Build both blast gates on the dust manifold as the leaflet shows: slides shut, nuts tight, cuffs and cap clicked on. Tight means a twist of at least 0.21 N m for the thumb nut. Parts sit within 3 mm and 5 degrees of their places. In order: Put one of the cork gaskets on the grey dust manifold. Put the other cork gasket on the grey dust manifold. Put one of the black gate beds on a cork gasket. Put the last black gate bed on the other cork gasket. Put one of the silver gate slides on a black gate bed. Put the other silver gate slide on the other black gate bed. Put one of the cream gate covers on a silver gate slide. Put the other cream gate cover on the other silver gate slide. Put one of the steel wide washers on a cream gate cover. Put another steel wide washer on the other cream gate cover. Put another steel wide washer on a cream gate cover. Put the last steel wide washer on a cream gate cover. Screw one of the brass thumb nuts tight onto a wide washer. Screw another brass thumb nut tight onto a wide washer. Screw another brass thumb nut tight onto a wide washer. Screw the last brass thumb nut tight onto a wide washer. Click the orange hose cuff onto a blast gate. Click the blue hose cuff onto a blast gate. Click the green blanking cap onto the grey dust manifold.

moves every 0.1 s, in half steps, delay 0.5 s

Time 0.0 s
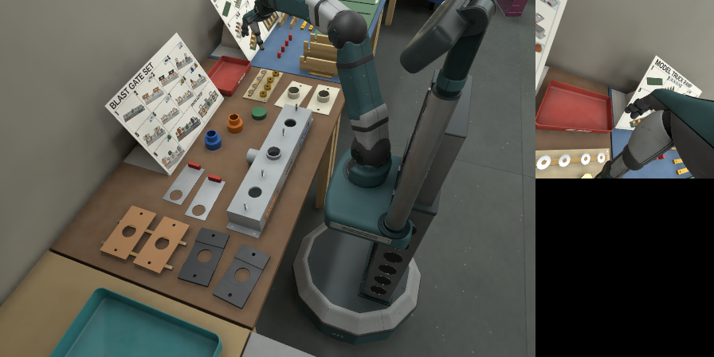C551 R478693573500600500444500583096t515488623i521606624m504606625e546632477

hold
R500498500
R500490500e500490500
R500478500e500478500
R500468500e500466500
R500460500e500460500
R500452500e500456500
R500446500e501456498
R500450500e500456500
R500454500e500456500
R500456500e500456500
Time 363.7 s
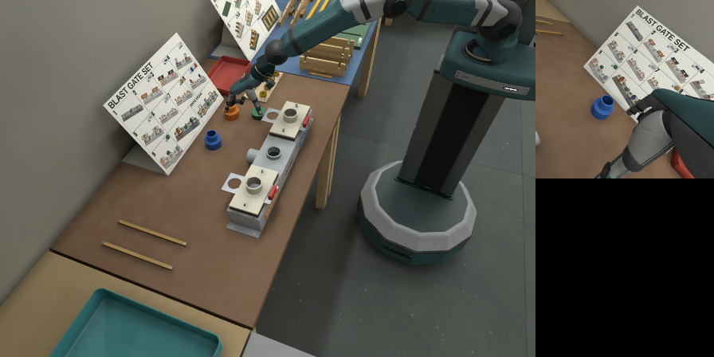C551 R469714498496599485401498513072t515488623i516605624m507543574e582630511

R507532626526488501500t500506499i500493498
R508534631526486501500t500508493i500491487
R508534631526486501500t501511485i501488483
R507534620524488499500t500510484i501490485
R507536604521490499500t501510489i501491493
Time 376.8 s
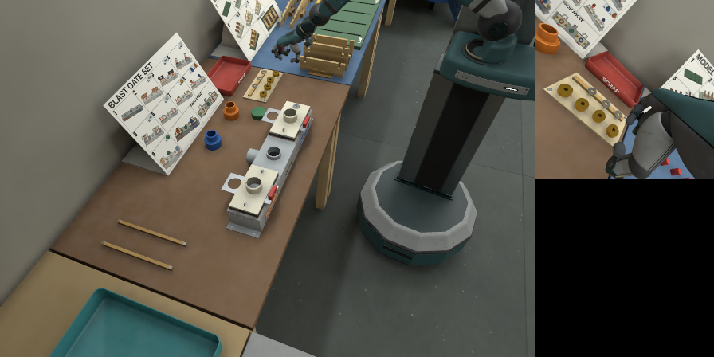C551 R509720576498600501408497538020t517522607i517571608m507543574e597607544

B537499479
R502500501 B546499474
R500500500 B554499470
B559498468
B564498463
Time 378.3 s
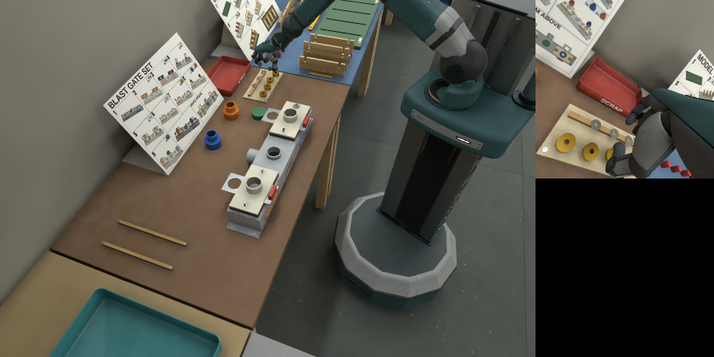C551 R486720564498600502423497563020t517522607i517571608m507543574e561607507

B530499483
R501500498 B521499488
B511500495
hold
R502498501
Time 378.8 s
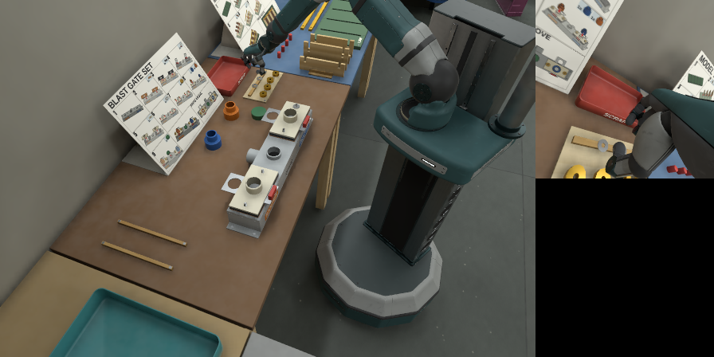C551 R476720561499600502430497571020t517522607i517571608m507543574e544607497

hold
hold
R500502500 B500500500
R506512508500502500500
R511528515
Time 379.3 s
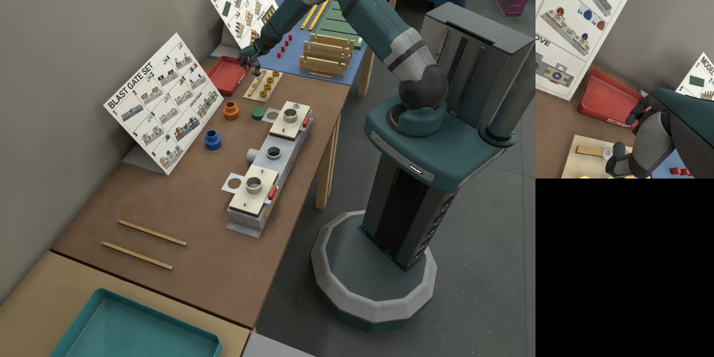C551 R473720560498600502431497573020t517522607i517571608m507543574e540607494

R513544522500504500500
R516554524500506500500
R513548519
R508536509
R505520504
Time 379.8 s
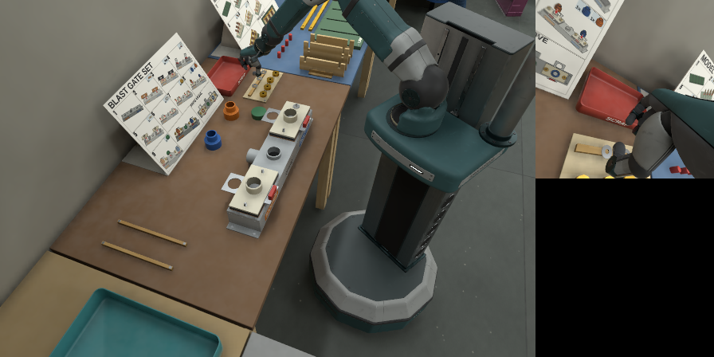C551 R474722562499600502432498573020t517522607i517571608m507543574e540609496

hold
hold
hold
hold
hold
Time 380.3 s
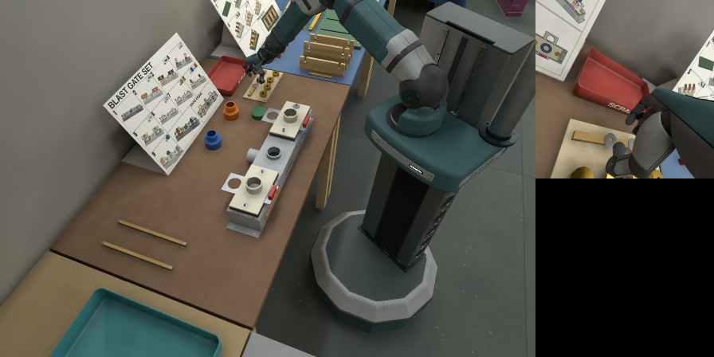C551 R477733565499600502434498575020t517522607i517571608m507543574e539616500

R500516500
R500532500
R500538500
R500534500
R500520500
R500508500
hold
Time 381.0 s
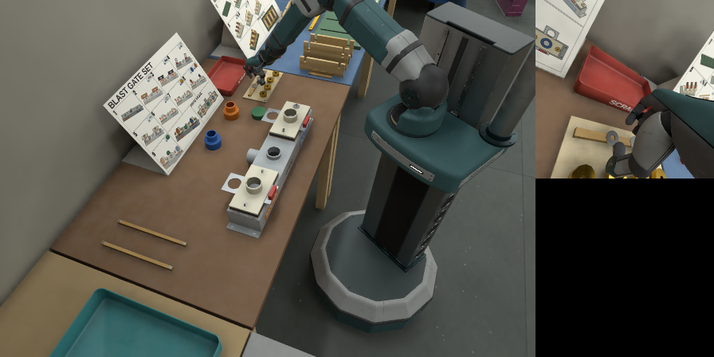C551 R477736565499600502434498575020t517522607i517571608m507543574e538619501

Rt500505500i500495500
hold
Rt501504500i501495500
Rt501502500i501495500
Ri501495500
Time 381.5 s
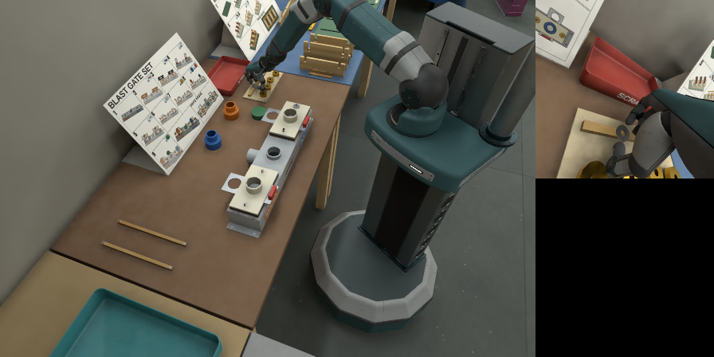C551 R477741566499600502434498575020t517522607i517571608m507543574e537622502

Rt500502500i500495500
Rt500503500i500495500
Rt500500499i500499499
Rt500502498i501498498m500500499
Rt500503498i501497498m500500497
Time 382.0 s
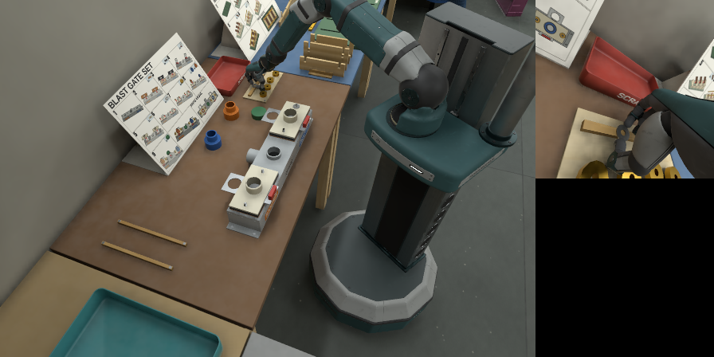C551 R477741566499600502434498575011t518528607i518563608m507543574e537622502

hold
Ri500496499m500500497
R500498500m500500497
Rm500500497
R500498500
Rm500500497
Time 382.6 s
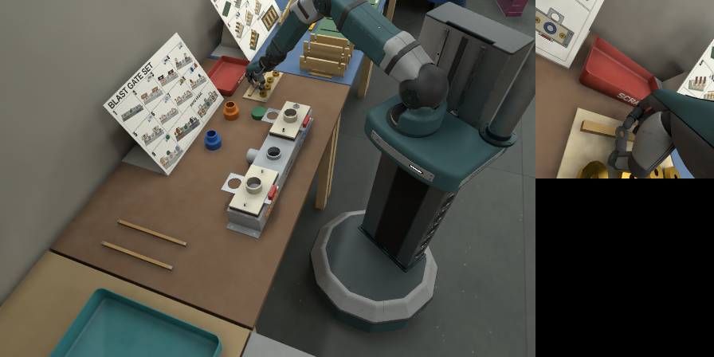C551 R477741566499600502434498575008t518530606i518562608m507544572e537622502

hold
hold
R500478500
R500458497
R499444492
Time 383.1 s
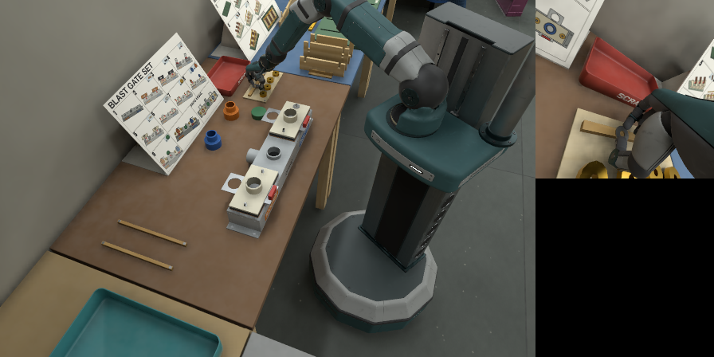C551 R477741566499600502434498575008t518530606i518561608m507544568e538622502

R498442480500498500500
R493452455498494499500
R489466426497490497500
R485480396497486497500
R483488377497482497500
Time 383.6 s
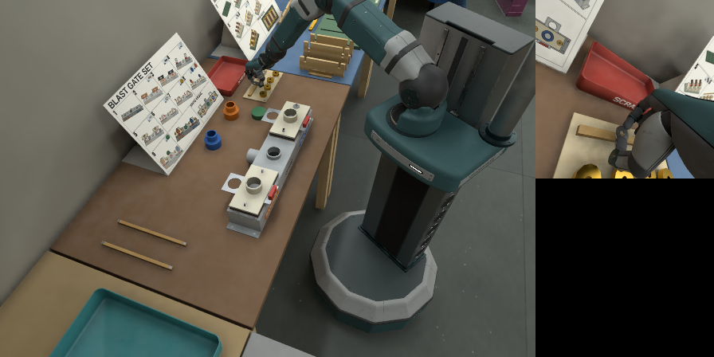C551 R477735565499600502434497575007t518530606i518561608m507544566e539616500

R482492368498478496500
R479492366498478496500
R479494366497478497500
R479494363495476496500
R479494360497474495500
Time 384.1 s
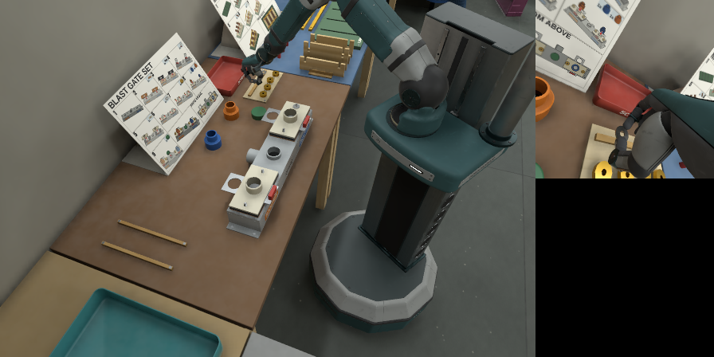C551 R475725547499600501428499569007t518530606i518561608m507544566e538604489

R479494360498474496500
R479494360497472497500
R476492360497472497500
R478494361498472496500
R477494359498470496500
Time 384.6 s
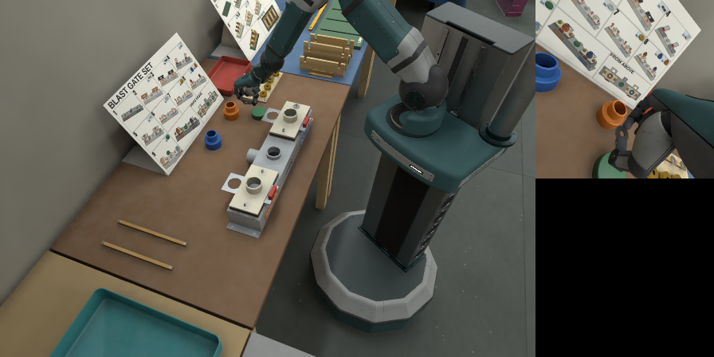C551 R470723513502600499415502553007t518530606i518561608m507544566e535595474

R479494357498470496500
R479492357498470496500
R480492358498470496500
R480492358498470496500
R481494357498470496500
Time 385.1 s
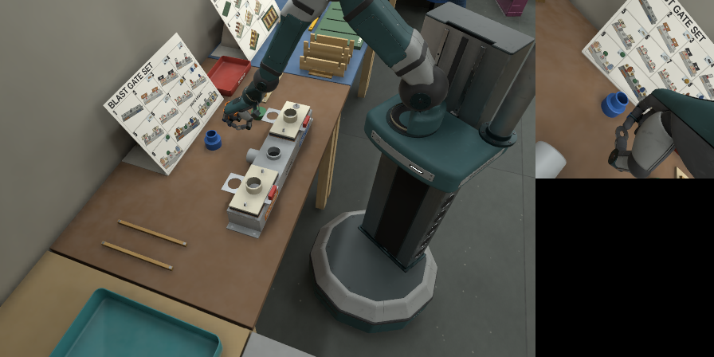C551 R465722478506600499405506529007t518530606i518561608m507544566e533591458

R487494356498470496500
R507492360500472497500t500501500i501496498m500501500
R532488368498472499500
R558488390498476499500
R574494418498480499500
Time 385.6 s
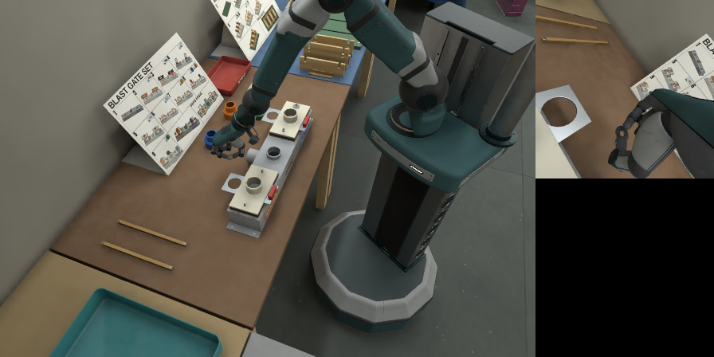C551 R460720443509600501400509502007t518530606i518561608m507544566e531590442

R560504446500486500500
R538512467500492500500
R518512481498496499500
hold
R503500497
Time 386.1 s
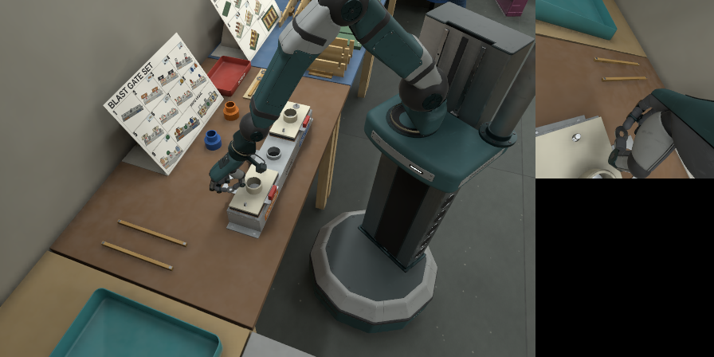C551 R467717412511599503403512479008t518530607i518561608m507544566e536587430

hold
hold
hold
hold
R498500499
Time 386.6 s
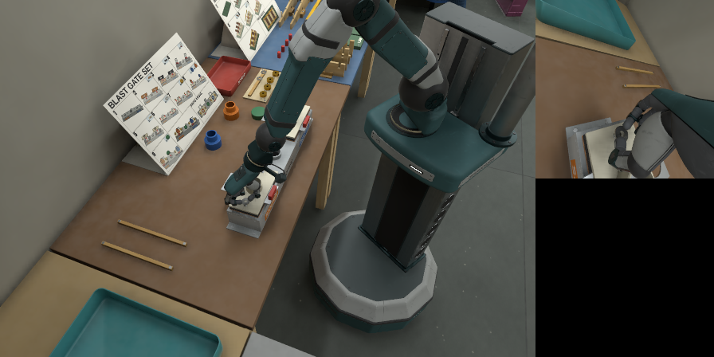C551 R474719406511599504404512473008t518530607i518561608m507544566e537587427

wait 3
R496502502505496494500
R493506502507492488500
R493504502506494490500
hold
hold
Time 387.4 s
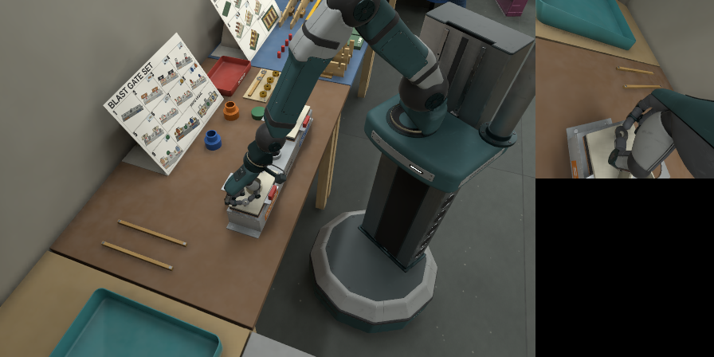C551 R474719406511599504404512473008t518530607i518561608m507544566e537587427

hold
R501502498502498501500
R501504498503496500500
R501506498
R500506500500498500500
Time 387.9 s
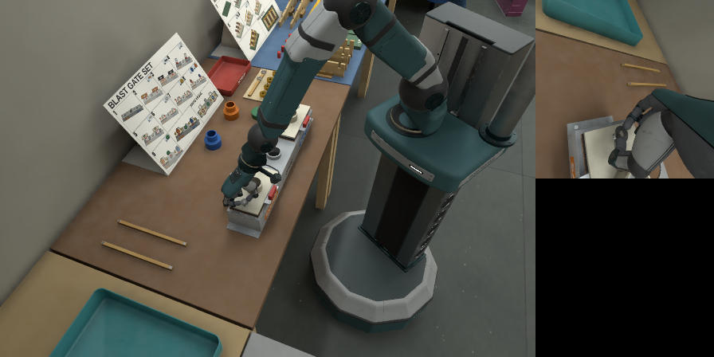C551 R473720407517598508406519470008t518530607i518561608m507544566e535588427

hold
R502500501
R503500500
R503502500
R500506500
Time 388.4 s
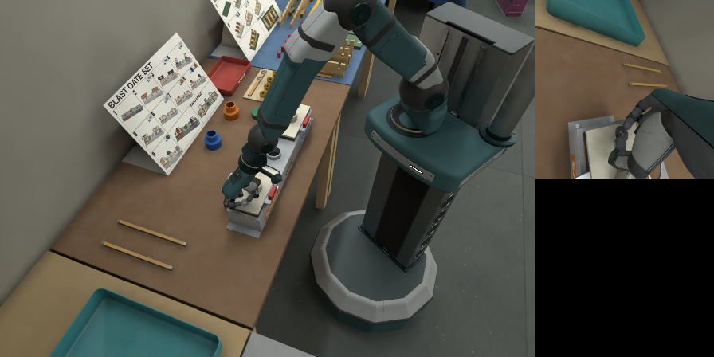C551 R473721407517598509407519469008t518530607i518561608m507544566e535589427

R500508500
R500506500496502507500
R502504501496502515500
R502504501494502516500
R502504501496500515500
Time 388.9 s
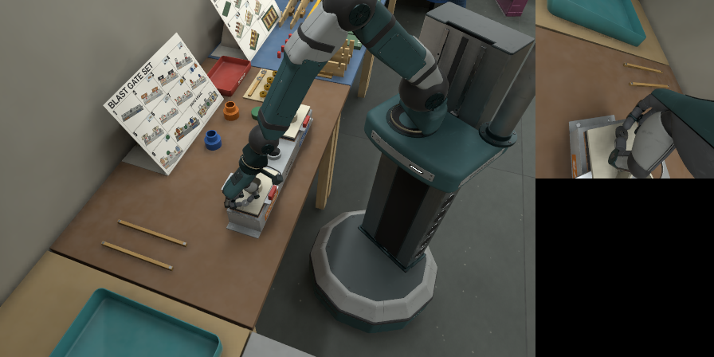C551 R474721407517598509407519468008t518530607i518561608m507544566e535589426

R500502500498500509500
hold
R500500500
hold
Ri500497499
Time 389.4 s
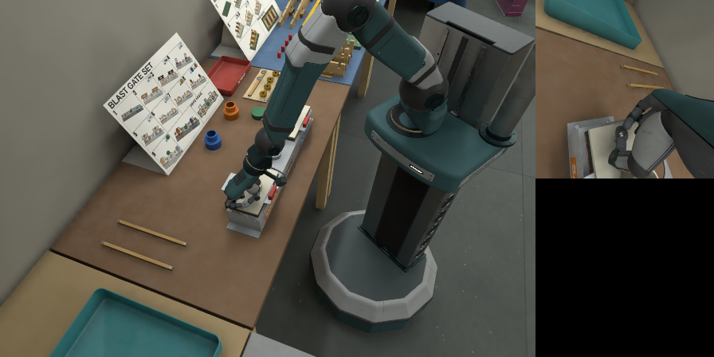C551 R474723407508600506405509469008t518530607i518561608m507544566e534589426

Rt500501500i500499500
Rt500499500i500501500
Rt500496501i500503500
Rt500494501i500505500
Rt499493500i499509500m500499504
Rt499497499i499508500m500499505
Ri498507500m499500506
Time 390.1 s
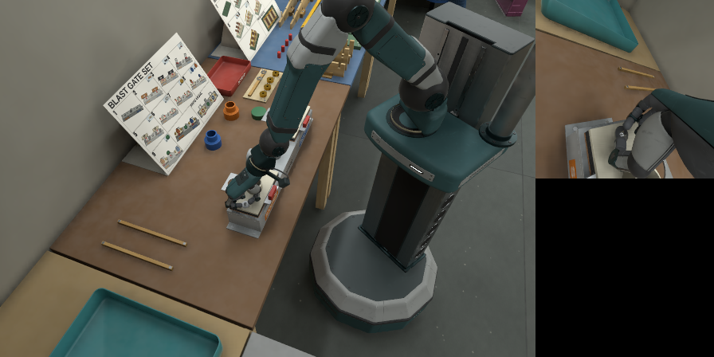C551 R474723407505600506405507469008t518530607i518561608m507544566e534589426

Rt500501499m499500504
Ri499503500m500500503
R500498500
Ri500501500m500500501
R500494500i500499500
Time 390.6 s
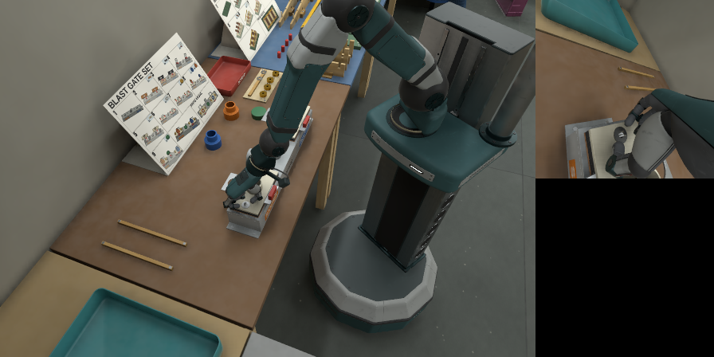C551 R474723407505600506405507469019t517523607i517570607m507543570e534589426

R500478503i500497500
R501458511500504500500
R502442541500510500500
R504440576500518500500
R503458609499526502500
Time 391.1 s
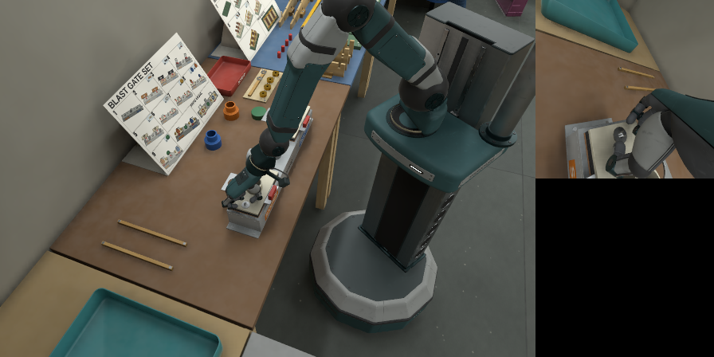C551 R474723407505600506405507469020t517523607i516574607m506543574e535589427

R505480632499532502500
R504496642499536502500
R503500646500536503500
R504500649500536503500
R505500650502536501500
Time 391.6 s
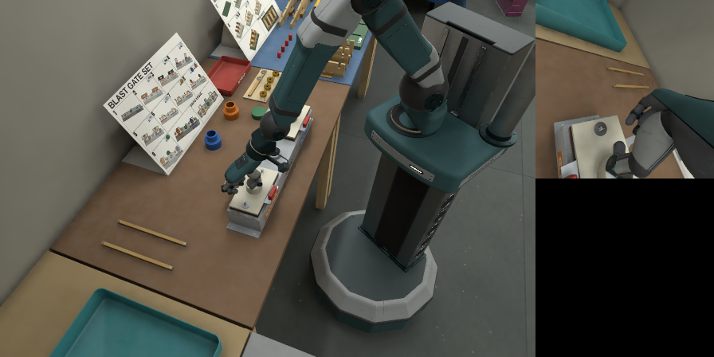C551 R474711417505600504403506478019t517523607i517571607m506544574e544580435

R508502650502536501500
R508502650502536501500t500499500
R506500649502534501500
R508500650503534503500
R508502650503532503500
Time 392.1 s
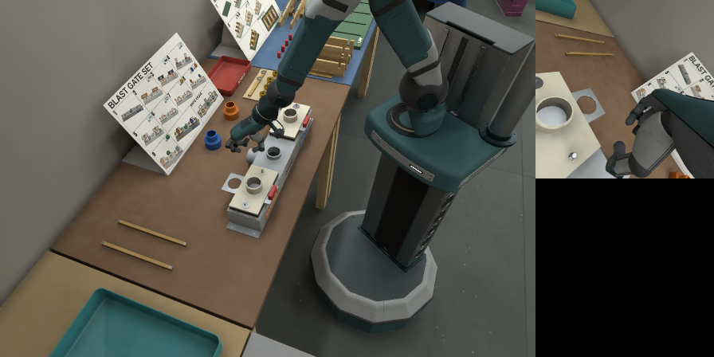C551 R476709452504600502401504510019t517523607i517571607m506544574e546579448

R508502650503530503500
R509502648502530501500
R509500648503528503500i500501500
R509500648503526503500
R509500648503526503500
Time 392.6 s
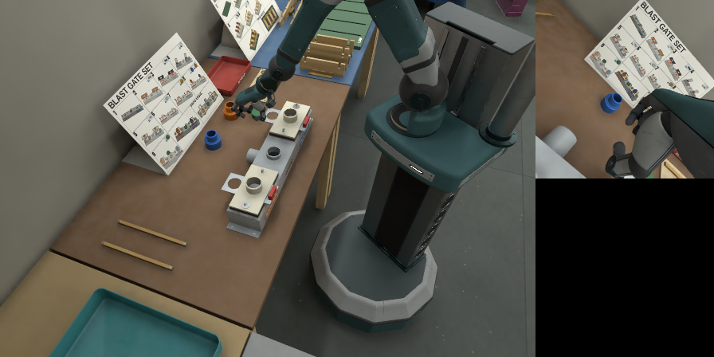C551 R477709489503600500408502540020t517523607i517571607m506544574e546582463

R510502647503524503500
R509502645503522503500
R509502645503522503500
R510508644503520503500
R509530633503518503500
